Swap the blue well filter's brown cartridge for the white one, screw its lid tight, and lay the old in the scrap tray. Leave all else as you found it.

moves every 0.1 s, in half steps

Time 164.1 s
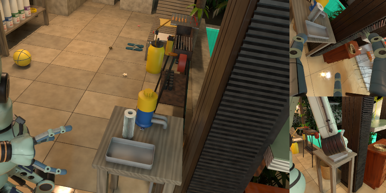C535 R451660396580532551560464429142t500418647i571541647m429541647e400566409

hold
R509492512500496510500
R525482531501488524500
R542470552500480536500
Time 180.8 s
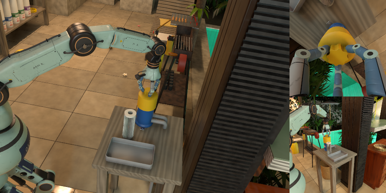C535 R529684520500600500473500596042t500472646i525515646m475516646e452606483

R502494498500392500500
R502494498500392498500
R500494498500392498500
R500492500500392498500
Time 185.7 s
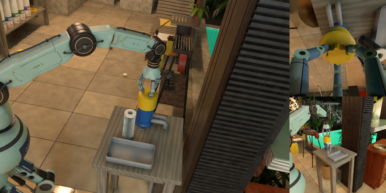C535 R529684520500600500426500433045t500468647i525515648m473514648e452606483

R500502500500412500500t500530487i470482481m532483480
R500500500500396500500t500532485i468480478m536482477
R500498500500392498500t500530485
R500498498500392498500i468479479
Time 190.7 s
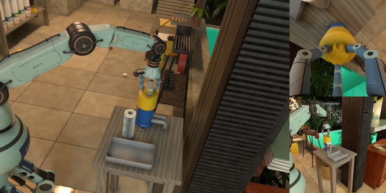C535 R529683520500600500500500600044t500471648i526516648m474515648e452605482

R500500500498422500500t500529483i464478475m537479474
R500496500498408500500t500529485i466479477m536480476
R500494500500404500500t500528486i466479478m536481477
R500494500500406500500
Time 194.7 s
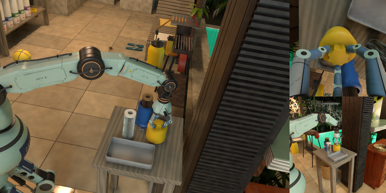C535 R544711489500600501405499532042t500473646i525515646m474515647e463623469

R500520500
R500514500
R500506500
hold
hold
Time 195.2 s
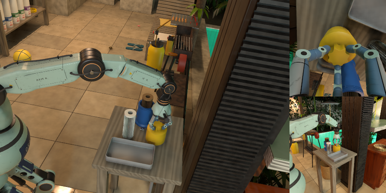C535 R544713489500600501405499532042t500472646i525515646m474515647e464624469

Rt500514495i481489492m521490491
Rt500499500i499500500m501500500
Rt500498500i502501500m498501500
Rt500496500i503502500m497502500
Rt500490500i508505500m492505500
Rt500488500i510505500m490506499
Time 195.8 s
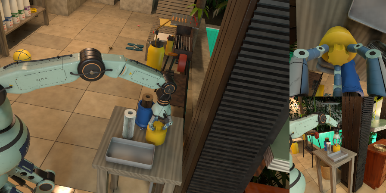C535 R544713489500600501405499532052t500467646i529518647m470517647e464624469

Rt500492500i507503500m494504499
Ri503501500
hold
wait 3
R500486500
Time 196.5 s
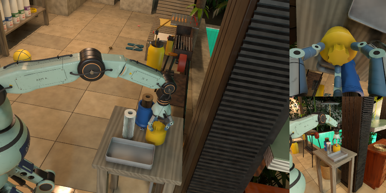C535 R544713489500600501405499532067t500459646i536521647m464521646e464624469

R500460500
R496438504500504498500t500498500i502501500m498501500
R491422512502512490500
R483418523503518486500t500495500i504502500m496502500
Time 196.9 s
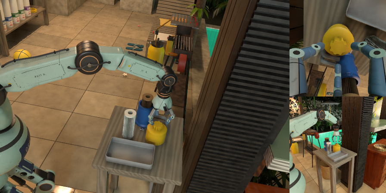C535 R543701490503600502407502536069t500457646i537521647m463522646e461614469

R470418539505520482500
R460432554507518482500t500494500i505503500m495503500
R453446566509516482500
R451464570511514484500t500495500i505503500m495503500
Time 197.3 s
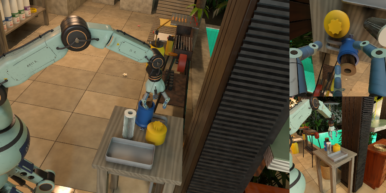C535 R535686502518598505414513549080t500452646i541524647m459524646e448593471

R447474574513512487500
R451484566513510489500t500496500i504502500m496502500
R462490554510508492500
R476496535506504496500i502501500
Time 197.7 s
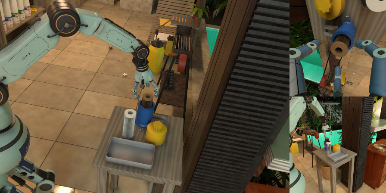C535 R525682516527595512420516557089t500447646i545526647m455526646e439583474

R489500516
R498500502502500500500
hold
hold
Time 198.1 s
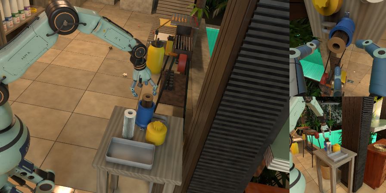C535 R524682518528595513420515558090t500447646i546526647m454527646e438583475

R508526504
R516550507t500501500i499500500m501499500
R516554507t500505500i494497500m506496500
R512546505i496498500m505497500
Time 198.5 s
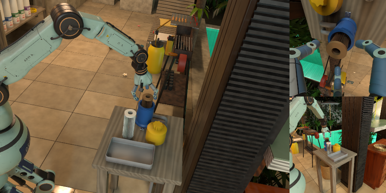C535 R526690519527595513420515558088t500448646i545526647m455526646e442588477

R510538504t500505500i496497500m505497500
R508530504t500501500i498499500m502499500
R506516502t500507499i491494499m509495499
Rt500502500i498499500m501500500
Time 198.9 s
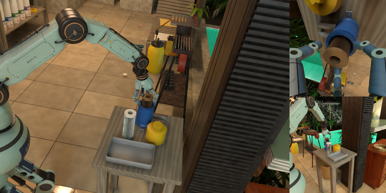C535 R528697520528595513420515558076t500453646i540523646m461522646e445592478

Rt500507499i492496499m508496499
Rt500505501i496498501m504498501
Rt500511501i490494501m510494501
Rt500511501i490494501m509494501
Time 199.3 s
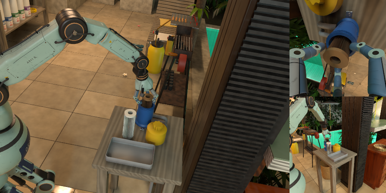C535 R528696520528595513420515558060t500461647i533519647m468519646e445592478

Rt500512500i489494500m510494500
Rt500503499i495497498m505497498
Rt500510496i487492494m514492494
Rt500517494i479487490m522487490
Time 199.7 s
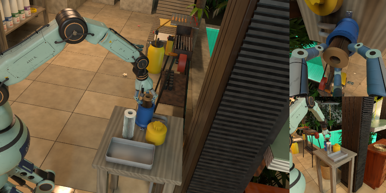C535 R528697520528595513420515558054t500465647i530517647m470517647e445592478

Rt500519493i477486489m524487489
Ri477487490m523487490
hold
hold
Rt500517494
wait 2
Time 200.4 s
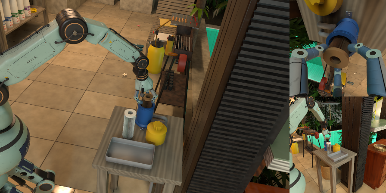C535 R528697520527595513420515558053t500465646i529517647m470517646e445592478

R500480500
R500460500
R500444500
R500430500
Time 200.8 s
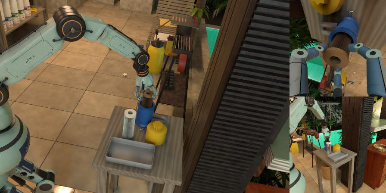C535 R528689520528595513420515558053t500465646i529517647m470517646e443589477

R500416500
R500412500
R500408502
R500406500496498498500
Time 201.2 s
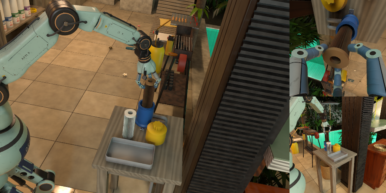C535 R528670520528595513420515558052t500466646i529517647m470517646e437582475

R494404492484488489500
R489406483469478479500
R481412467457472474500
R472422451449470476500
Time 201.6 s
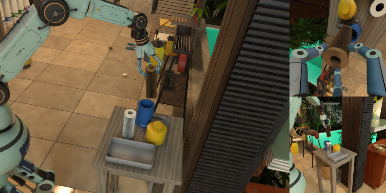C535 R526649516540592499416537540052t500466646i529517647m470517646e428574473

R467442435445472480500
R463462422439472483500
R460488416436472489500
R460508414436472493500
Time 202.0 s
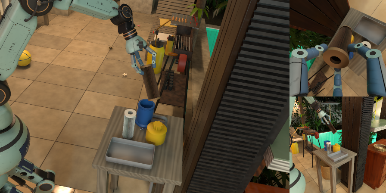C535 R519640499554579472418557501052t500466646i529517647m470517646e417566469

R461526418436472497500
R463540424436470501500
R467554431438470507500
R471562437438470509500m523488490
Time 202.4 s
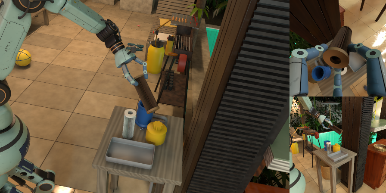C535 R512646483563563454422550462052t500466646i529517647m470517646e413564467

R474570445439466511500
R476576451443464514500
R478582455445464518500
R480584461447462518500
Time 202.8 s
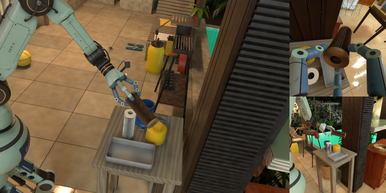C535 R507663470572545447436513424052t500466646i529517647m471517646e419567470

R483590465451458520500
R485596467455458522500
R487598473461458520500
R491600480467456521500
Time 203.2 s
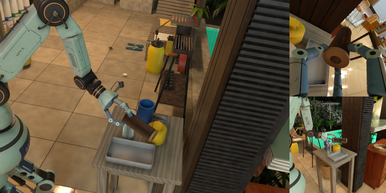C535 R504684463581540457465475410052t500466646i529517647m471517646e432577474

R493598484473458521500
R495594488481462519500
R496578492487468515500
R498556496492476510500
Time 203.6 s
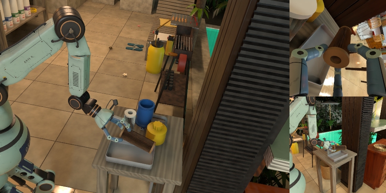C535 R503705461585546475496458410052t500466646i529517647m471517646e445589472

R500530498496486504500
R500508500
R500500500
hold
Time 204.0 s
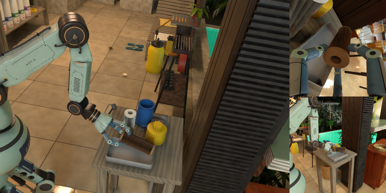C535 R503709461586547479502456410052t500466646i529517647m471517646e448592471

R500502500500500500500
R500518498500498500500
R498536498500496498500
R500540498500496498500
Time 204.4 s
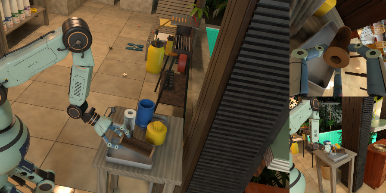C535 R503714461586547481504456410052t500466646i529517647m471517646e451597471

R500534498500496498500
R498528498
R498520500t500515496i480489492m520491493
R500510500t500511497i484491494m516493495
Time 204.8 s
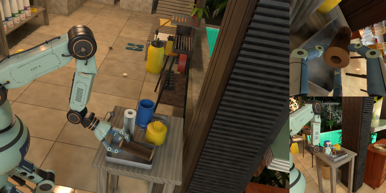C535 R503719460587546482505456410052t500466646i529517647m471517646e455604471

R500504500t500508498i489494496m511495497
R500502500t500503499i496498499m504498499
R500502500t500499500i501500500m499500500
Rt500497500i502501500m498501500
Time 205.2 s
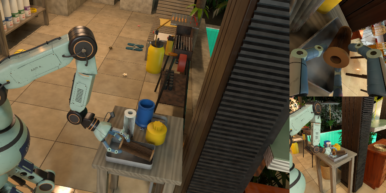C535 R503720460587546482505456410056t500464646i531518647m469518646e455604472

Rt500496500i503502500m497502500
hold
hold
hold
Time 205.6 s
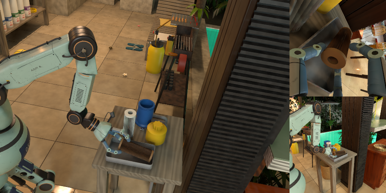C535 R503720460587546482505456410062t500460646i533519647m466520646e455605472

Rt500495500i506503500m495503500
Rt500494500m493504500
R500502500t500494500i506503500
Rt500497500m497502500
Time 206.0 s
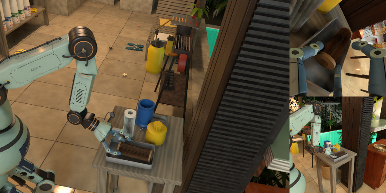C535 R503720460587546482505456410074t500455646i538522647m461523646e456605472

Rt500499500
hold
hold
R492480502
R484458503
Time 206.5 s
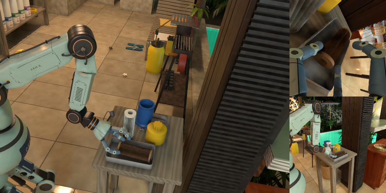C535 R502717461587546482505456410076t500454646i540523647m460523646e455603472

R480446505
R482440505502502500500
R486430505512518497500
R490424506524536491500t500499500i501501500m499500500
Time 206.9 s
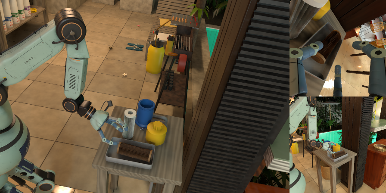C535 R498703461586546477496462408076t500454646i540523647m460523646e445589472

R496426508537548488500
R500434510543552486500t500498500i502501500m499501500
R503440512547554484500
R503444514549554482500t500498500m499501500
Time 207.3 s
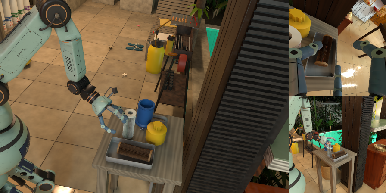C535 R497689463579547461457496410079t500452646i542524647m459524646e431576473

R505446516551552482500
R505448518553550482500i501501500m498501500
R505452520553548484500t500499500
R507456522553546484500t500499500i501501500
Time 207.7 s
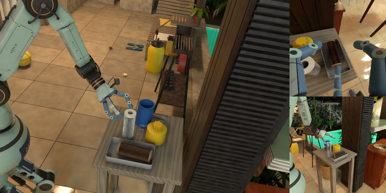C535 R498678467569556453430535439082t500451646i542524647m457525646e421569470

R507460526555546484500i501501500
R509462530555546486500t500499500i502501500m499500500
R509468534555544488500t500499500
R510474538557544488500t500498500m499501500
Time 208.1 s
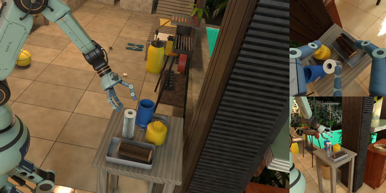C535 R499670474559568458421560487084t500450646i544525647m457525646e415564467

R510484540556544490500t500499500m499501500
R510496540556546494500t500499500i501501500m498501500
R510508540556548498500t500499500
R510520538554550500500i501501500
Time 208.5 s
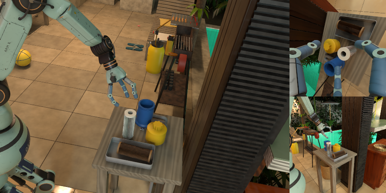C535 R501671484549582470429557541087t500449646i544526647m455526646e414564466

R509532530552552502500t500499500
R507538522550552506500t500498500i502501500m499501500
R507542516548554506500
R506544510542554506500m499501500
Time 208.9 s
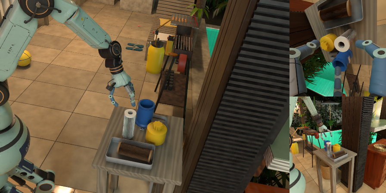C535 R503680489536592485454532583090t500447646i546527647m454526646e420567466

R504538506536546508500
R502530504528536507500
R500516500514520503500
hold
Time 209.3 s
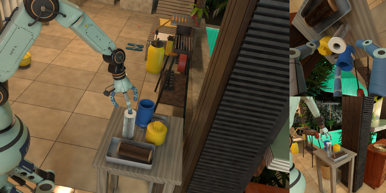C535 R503685490530595493473516595091t500447646i546527647m454527646e424569466

hold
hold
R508524498
R514550499t500501500m501499500
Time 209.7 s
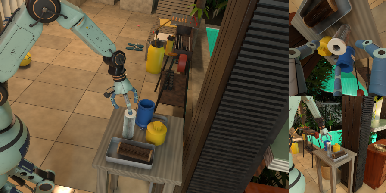C535 R504689489530595493473516595091t500447646i546527647m454527646e426570466

R516554499t500505500i494497500m506496500
R512544497i496498500m504497500
R510536496t500505500i496497500m504497500
R508530498t500501500i499499500m502499500
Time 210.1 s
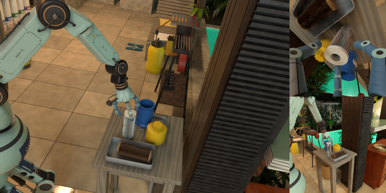C535 R506699489530595493473516595080t500452646i542524647m459524646e432576469

R506516500t500507499i491494499m510495499
Rt500503500i497498500m502499500
Rt500507500i492495499m508495499
Ri496498500m504498500
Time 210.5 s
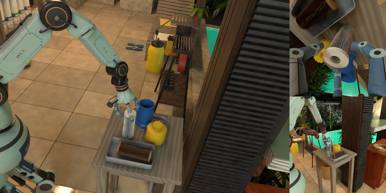C535 R507700489531595493473516595067t500458646i536520646m465520646e434577469

Rt500512500i490494500m510494500
Rt500511501i490494501m509495501
Rt500512500i490494500m509495500
Rt500503499i496498499m504498499
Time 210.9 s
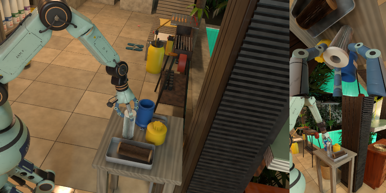C535 R507700489531595493473516595055t500465648i531518648m470518647e434577469

Rt500509496i487493495m513492495
Rt500516493i479488490m521488490
Rt500518494i478487490m522487490
Rt500517494
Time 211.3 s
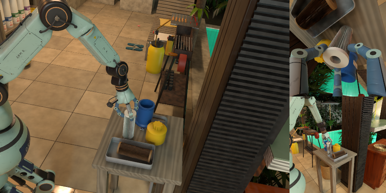C535 R507700489530595493473516595053t500465646i530517646m470517646e434577469

hold
Rm522488491
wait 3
R500480500
R500460500
R500440502
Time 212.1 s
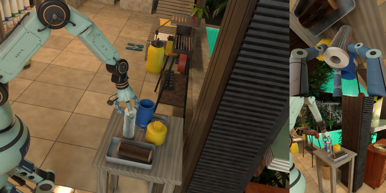C535 R507697489531595493473516595053t500465646i530517646m471517646e432575468

R504424506
R513416521500496500500
R523416535500494498500
R532420545500494496500
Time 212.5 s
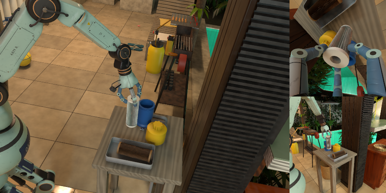C535 R510678493532595494471516594052t500465646i530517646m471517646e425570466

R536426552500492496500
R539436560500492498500
R547446566500492500500
R551466572500490500500
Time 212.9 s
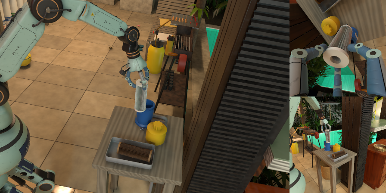C535 R518663506533594495466517593052t500465646i530517646m471517646e427572471

R551482572502490502500
R541500562502494504500
R532512545500496502500
R517510523500496500500
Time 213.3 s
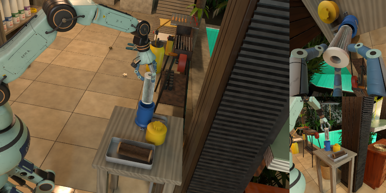C535 R528662520531595497461516591052t500465646i530517646m471517646e436582478

R504504506
hold
hold
R502512500502500502500
